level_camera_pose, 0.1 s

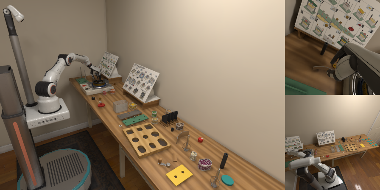R -580 677 1991, -9 99 14, 85 0 53, 14, tips 21 41 177, 22 90 178, 9 62 105, -14 57 94, -30 55 85. Base. Camera 748, 2 41 91, 100 -5 0
R355669748491599514585500553014t500500500i500500500m500500500r500500500l500500500 B500500500

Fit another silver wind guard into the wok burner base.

R355675748491598515585500553014t500501500i499501500m500499499
